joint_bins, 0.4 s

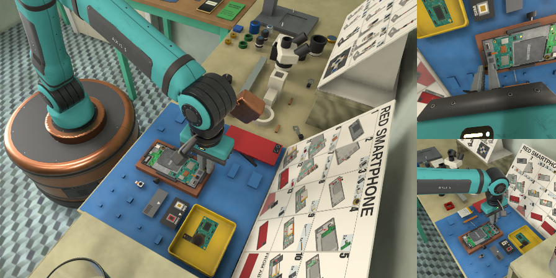R joints 8 18 88 0 73 -102, 823 -113 51, 0 0 -100, -100 -7 0, 9. Camera 1005 -427 639, -30 53 -80, 86 52 2

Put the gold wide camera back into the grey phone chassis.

129 126 132 128 126 127 14
